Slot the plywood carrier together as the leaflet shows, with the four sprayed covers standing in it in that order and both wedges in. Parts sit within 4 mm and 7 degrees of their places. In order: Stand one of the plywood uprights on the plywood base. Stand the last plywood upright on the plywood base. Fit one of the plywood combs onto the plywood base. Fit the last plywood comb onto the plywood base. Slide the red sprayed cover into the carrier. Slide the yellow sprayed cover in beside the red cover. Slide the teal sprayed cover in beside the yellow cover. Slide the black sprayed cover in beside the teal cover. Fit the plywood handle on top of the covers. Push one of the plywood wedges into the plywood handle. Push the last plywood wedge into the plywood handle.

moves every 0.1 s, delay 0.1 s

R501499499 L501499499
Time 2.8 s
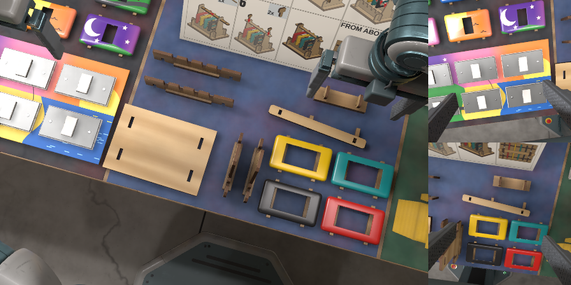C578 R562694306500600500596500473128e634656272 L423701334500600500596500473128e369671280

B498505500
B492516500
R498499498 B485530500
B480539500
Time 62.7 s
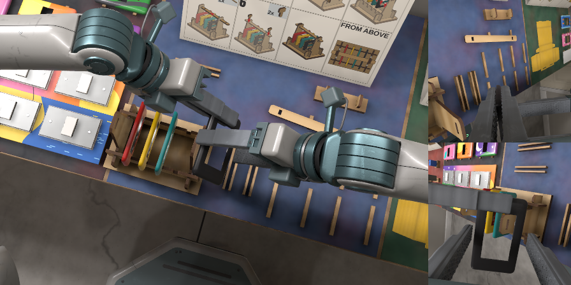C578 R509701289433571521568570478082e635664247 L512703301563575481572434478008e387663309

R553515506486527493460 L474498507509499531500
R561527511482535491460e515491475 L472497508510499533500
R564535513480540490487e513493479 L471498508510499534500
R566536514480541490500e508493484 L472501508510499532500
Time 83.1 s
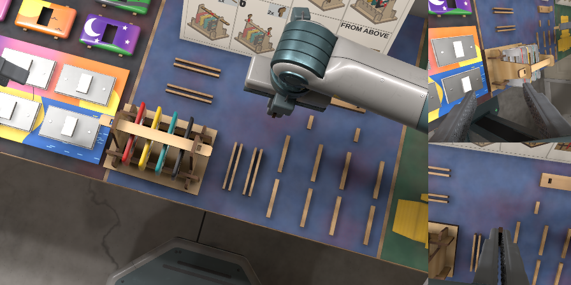C578 R529716307500600501596500472005e605651271 L422701317569569479567428480070e337675258

R449472469e463476512
R449474469499500501500e461474510
R454478472e463478509
R460485475
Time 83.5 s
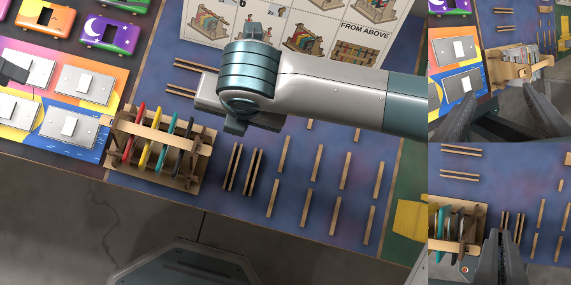C578 R513707297500600501596500472005e595644274 L422701317569569479567428480070e337675258

R473498483500501501500
R484509490
R493514496
R496513498
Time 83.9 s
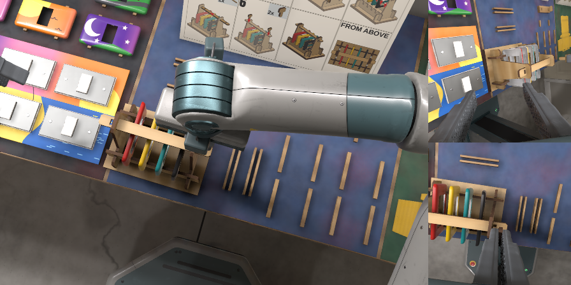C578 R501705291500600501596501471005e586641277 L422701317569569479567428480070e337675258

R497508499
R497505499
hold
hold
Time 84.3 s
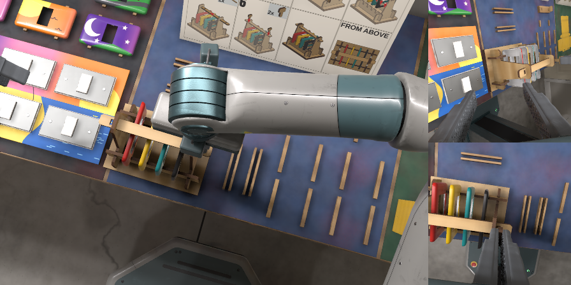C578 R500709291499600501596501471005e584643278 L422701317569569479567428480070e337675258

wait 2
R500500500
R500502500
R500503500
R501503499
